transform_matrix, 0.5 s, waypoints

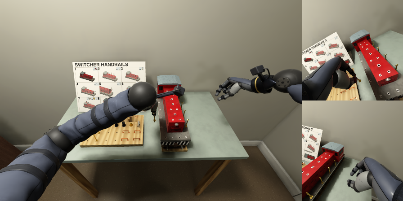R 580 -321 1013, 8 50 -86, 100 0 9, 4, tips 15 32 125, 16 60 125, 6 43 74, -10 40 66, -21 39 59. L 509 -22 986, 6 -16 -98, -99 -10 -5, 0, tips 15 -40 124, 16 -54 125, 6 -44 67, -10 -41 60, -21 -40 54. Base. Camera 135 -2 1375, 76 -2 -65, -2 -100 0
right matrix: -0.041 0.996 0.079 0.580 0.868 -0.004 0.497 -0.321 0.496 0.088 -0.864 1.013; gripper: 0.004; thumb: 0.015 0.032 0.125; index: 0.016 0.060 0.125; middle: 0.006 0.043 0.074; ring: -0.010 0.040 0.066; little: -0.021 0.039 0.059
left matrix: 0.093 -0.994 0.064 0.509 -0.981 -0.103 -0.163 -0.022 0.169 -0.048 -0.984 0.986; gripper: 0.000; thumb: 0.015 -0.040 0.124; index: 0.016 -0.054 0.125; middle: 0.006 -0.044 0.067; ring: -0.010 -0.041 0.060; little: -0.021 -0.040 0.054
base: 0.000 0.000 0.000

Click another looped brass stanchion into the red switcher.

right matrix: -0.039 0.996 0.078 0.581 0.869 -0.004 0.496 -0.320 0.494 0.087 -0.865 1.012; gripper: 0.005; thumb: 0.015 0.032 0.124; index: 0.015 0.060 0.125; middle: 0.006 0.044 0.074; ring: -0.010 0.040 0.067
left matrix: 0.092 -0.994 0.065 0.512 -0.981 -0.102 -0.166 -0.057 0.172 -0.049 -0.984 0.973; thumb: 0.015 -0.044 0.123; index: 0.017 -0.050 0.124; ring: -0.010 -0.041 0.059
